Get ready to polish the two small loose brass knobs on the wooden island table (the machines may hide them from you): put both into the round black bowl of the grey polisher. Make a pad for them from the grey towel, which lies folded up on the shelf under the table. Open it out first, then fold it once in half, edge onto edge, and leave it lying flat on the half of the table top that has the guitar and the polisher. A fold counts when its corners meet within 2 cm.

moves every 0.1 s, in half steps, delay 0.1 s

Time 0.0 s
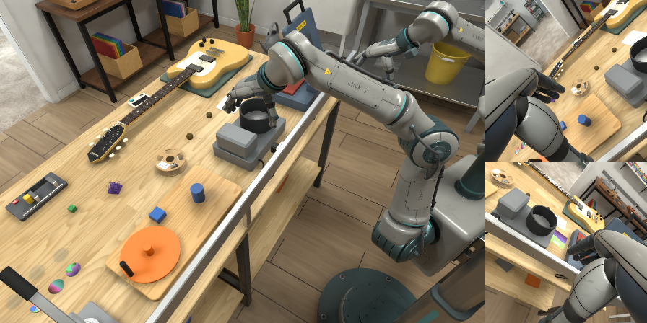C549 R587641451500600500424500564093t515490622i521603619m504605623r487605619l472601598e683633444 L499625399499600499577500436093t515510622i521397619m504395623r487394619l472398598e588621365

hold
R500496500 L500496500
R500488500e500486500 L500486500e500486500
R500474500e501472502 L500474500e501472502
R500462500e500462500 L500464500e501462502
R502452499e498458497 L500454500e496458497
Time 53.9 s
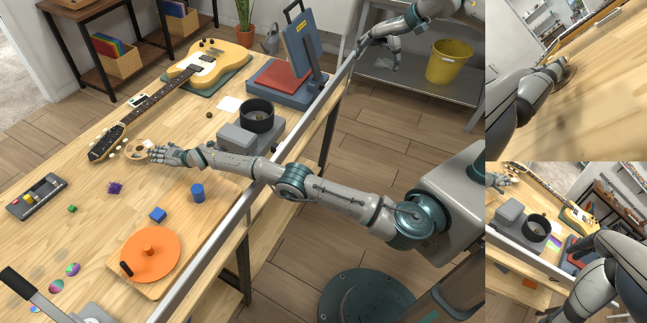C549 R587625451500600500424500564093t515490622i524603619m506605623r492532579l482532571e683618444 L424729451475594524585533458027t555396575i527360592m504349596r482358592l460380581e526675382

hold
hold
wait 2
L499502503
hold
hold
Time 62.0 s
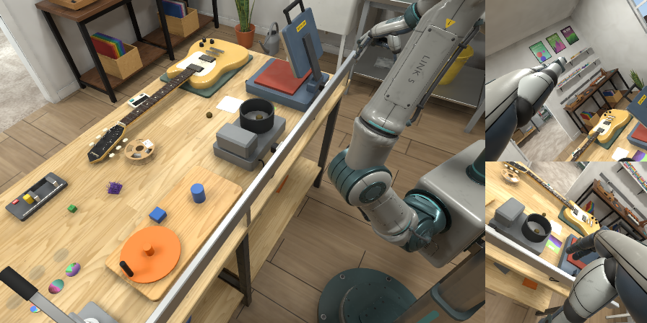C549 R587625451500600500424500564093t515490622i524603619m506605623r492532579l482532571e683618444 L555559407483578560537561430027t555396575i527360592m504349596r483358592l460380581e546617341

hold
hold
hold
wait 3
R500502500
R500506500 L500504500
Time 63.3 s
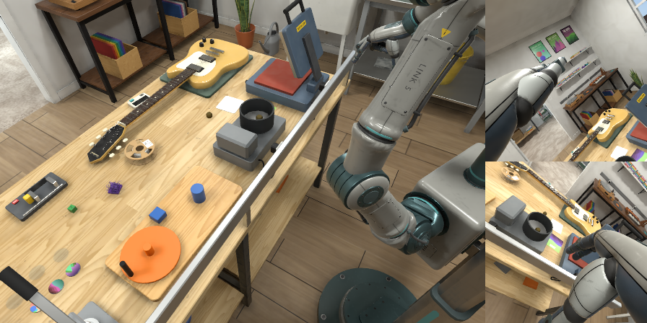C549 R587629451500600500423500564093t515490622i524603619m506605623r492532579l482532571e684622444 L555563407483578560536561430027t555396575i527360592m504349596r483358592l460380581e546621341

R500542500e500540500 L500542500e499542498
R500548500e502542501 L500548500e495546497
R500552500e504546505 L500552500e490548495
R500546500e501542504 L500546500e495544497
R500542500e500540500 L500542500e500540500
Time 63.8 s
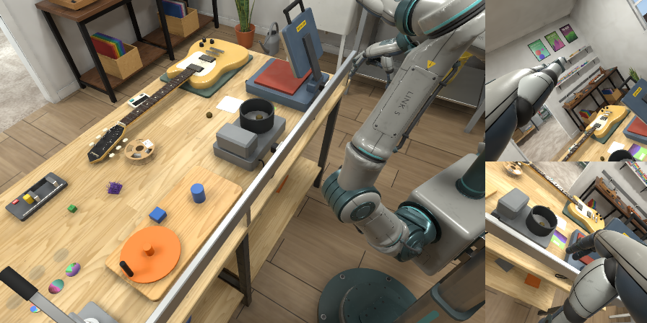C549 R587642451500600500424500564093t515490622i524603619m506605623r492532579l482532571e684634445 L555575407483578560536562430027t555396575i527360592m504349596r483358592l460380581e545633340

R500538500e499540498 L500540500e502540501
R500540500e498542499 L500540500e502540501
R500544500e500542500 L500542500e500542500
R500542500e500540500 L500540500e500540500
R500540500e500540500 L500540500e500540500
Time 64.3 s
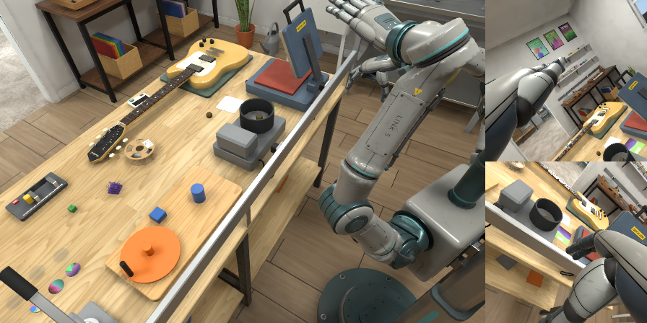C549 R587655451500600500424500564093t515490622i524603619m506605623r492532579l482532571e684647445 L555588407483578560537561430027t555396575i527360592m504349596r483358592l460380581e545647340

R500538500e498540501 L500540500e500540500
R500542500e500542500 L500542500e500542500
R500542500e500542500 L500542500e502542501
R500542500e500542500 L500542500e500542500
R500540500e500540500 L502540499e500540500
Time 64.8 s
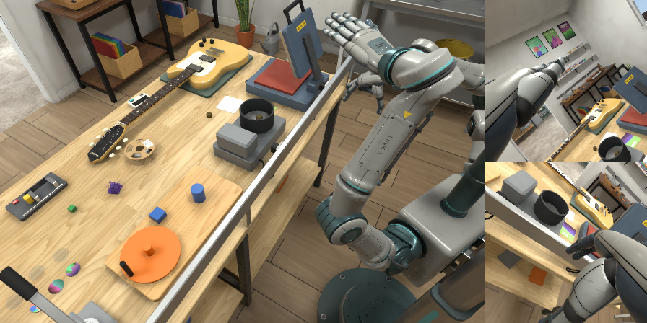C549 R587665451500600500424500564093t515490622i524603619m506605623r492532579l482532571e684657445 L555599407483578560537561430027t555396575i527360592m504349596r483358592l460380581e545656340

R500540500e500540500 L500538500e500540500
R500538500e500540500 L500538500e502540501
R500540500e499540498 L500540500e502540501
R500542500e500542500 L500542500e500542500
R500542500e500542500 L500542500e500542500
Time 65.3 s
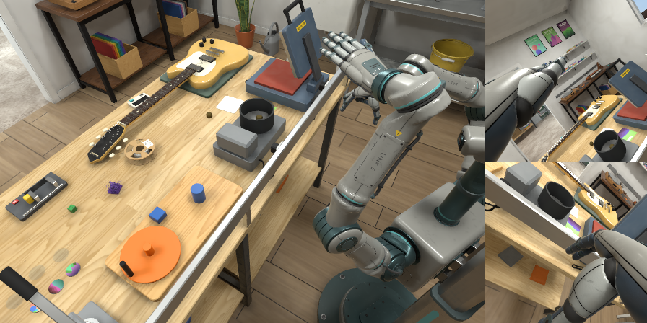C549 R587676451500600500424500564093t515490622i524603619m506605623r492532579l482532571e684668444 L555610407483578560537561430027t555396575i527360592m504349596r483358592l460380581e545667340

R500542500e501542502 L500544500e498542499
R500542500e500540500 L500542500e499540498
R500540500e500540500 L500540500e502540499
R500538500e499540498 L500538500e502538501
R500540500e500540500 L500540500e501540502
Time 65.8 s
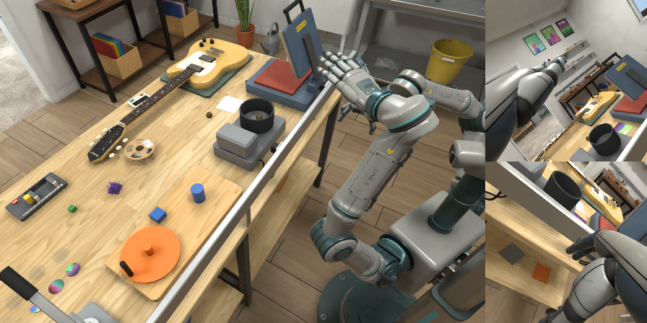C549 R587687451500600500424500564093t515490622i524603619m506605623r492532579l482532571e684679445 L555621407483578560537561430027t555396575i527360592m504349596r483358592l460380581e545679340

R500540500e500540500 L500540500e501540502
R500540500e500540500 L500540500e500540500
R500542500e500542500 L500542500e500542500
R500542500e500542500 L500542500e500542500
R500540500e500542500 L500540500e500540500
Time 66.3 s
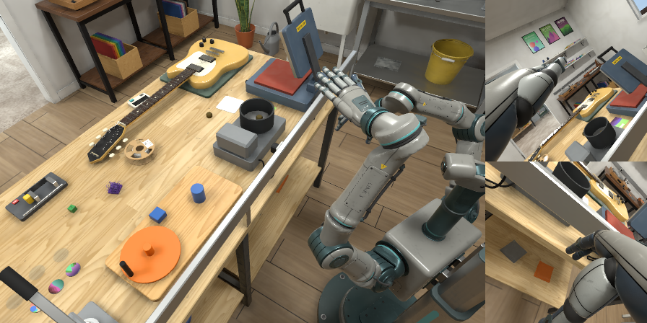C549 R588699451500600500423500564093t515490622i524603619m506605623r492532579l482532571e684690445 L555632407483578560536561430027t555396575i527360592m504349596r483358592l460380581e545690340

R500540500e500540500 L500538500e502538499
R500540500e500540500 L500540500e500540500
R500540500e500540500 L500542500e500540500
R500540500e500540500 L500540500e501540502
R500540500e500540500 L500538500e501540502
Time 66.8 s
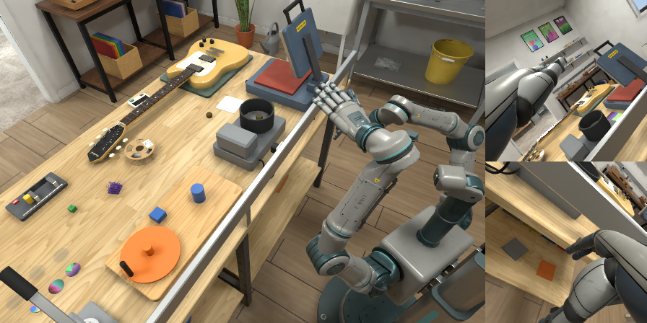C549 R588710451500600500424500564093t515490622i524603619m506605623r492532579l482532571e684702445 L555643407483578560537561430027t555396575i527360592m504349596r483358592l460380581e545701340

R500540500e500540500 L500540500e500540500
R500538500e500540500 L500540500e502540499
R500538500e498540499 L500538500e504540501
R500534500e497538497 L500532500e507536504
R500526500e497532497 L500526500e508530506
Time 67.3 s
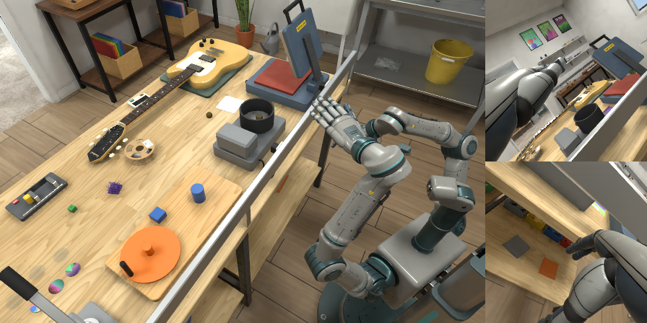C549 R587720451500600500424500564093t515490622i524603619m506605623r492532579l482532571e684713444 L555654407483578560536561430027t555396575i527360592m504349596r483358592l460380581e545712340

R500520500e499524498 L500520500e503522503
R500514500e500514500 L500514500e500514500
L500508500
hold
hold
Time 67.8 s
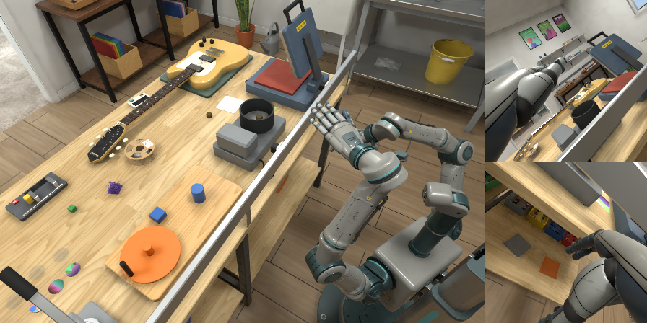C549 R587725451500600500424500564093t515490622i524603619m506605623r492532579l482532571e683718444 L555659407483578560536561430027t555396575i527360592m504349596r483358592l460380581e546717341

R500502500
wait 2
R500504500 L500504500
R500510500e500510500 L500510500e500510500
R500518500e499520498 L500518500e502518501
R500526500e499528498 L500526500e502526501
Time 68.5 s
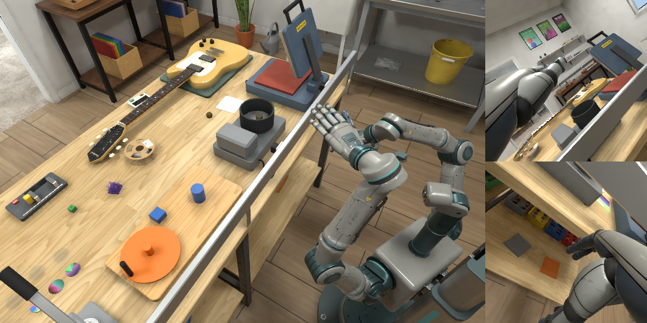C549 R587727451500600500424500564093t515490622i524603619m506605623r492532579l482532571e683720444 L555661407483578560537561430027t555396575i527360592m504349596r483358592l460380581e546720341

R500534500e500534500 L500534500e502534499
R500542500e500540500 L500542500e499540498
R500548500e503544503 L500548500e495546497
R500552500e504546505 L500552500e491548497
R500546500e501544502 L500546500e495544497
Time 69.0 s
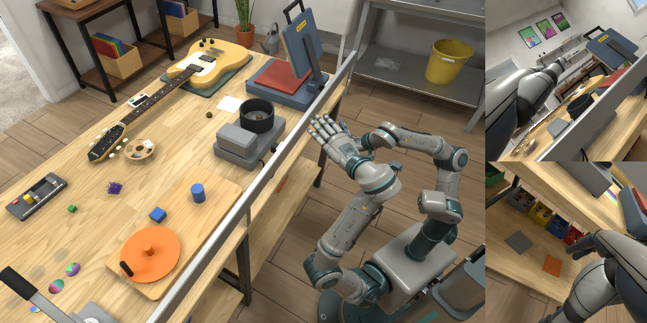C549 R587736451500600500424500564093t515490622i524603619m506605623r492532579l482532571e684729444 L555670407483578560537561430027t555396575i527360592m504349596r483358592l460380581e545728341

R500542500e500540500 L500540500e500540500
R500538500e500538500 L502538499e500538500
R500538500e500538500 L500538500e500538500
R500540500e500540500 L500540500e500540500
R500540500e499540498 L500540500e502540499
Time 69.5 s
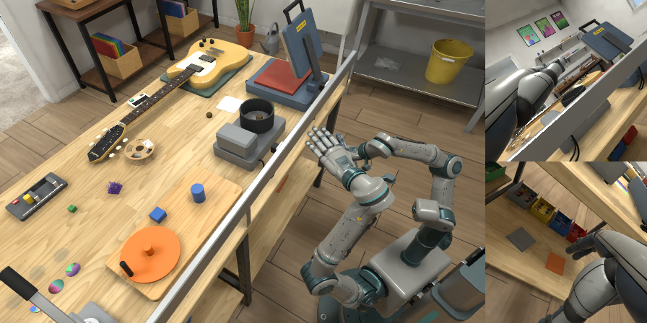C549 R587748451500600500424500564093t515490622i524603619m506605623r492532579l482532571e684740445 L555682407483578560537561430027t555396575i527360592m504349596r483358592l460380581e545740340

R500542500e500542500 L500542500e500542500
R500544500e500542500 L500544500e498542501
R500540500e500540500 L500540500e500540500
R500538500e498540501 L500538500e502540499
R500542500e500542500 L500542500e500540500
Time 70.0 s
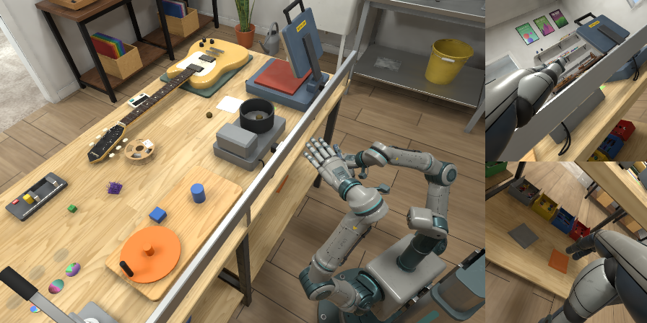C549 R588760451500600500424500564093t515490622i524603619m506605623r492532579l482532571e684751445 L555693407483578560537561430027t555396575i527360592m504349596r483358592l460380581e545751340

R500542500e500542500 L500542500e500542500
R500542500e500542500 L500542500e500542500
R500538500e499540498 L500538500e502540501
R500540500e499540498 L500540500e501540502
R500540500e500540500 L500540500e500540500
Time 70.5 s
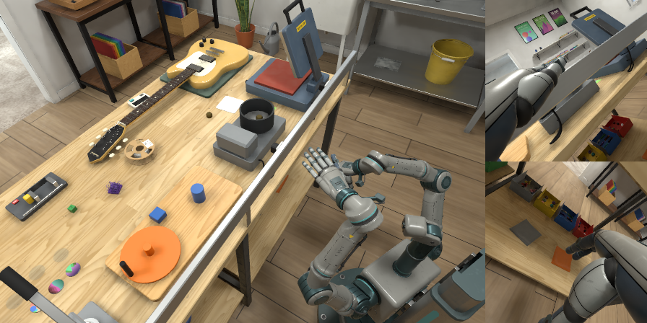C549 R588771451500600500424500564093t515490622i524603619m506605623r492532579l482532571e684763445 L555704407483578560536561430027t555396575i527360592m504349596r483358592l460380581e545762340

R500542500e500542500 L500542500e500542500
R500542500e500542500 L500542500e500542500
R500542500e500542500 L500542500e500542500
R500540500e500540500 L500540500e500540500
R500540500e500540500 L500540500e500540500
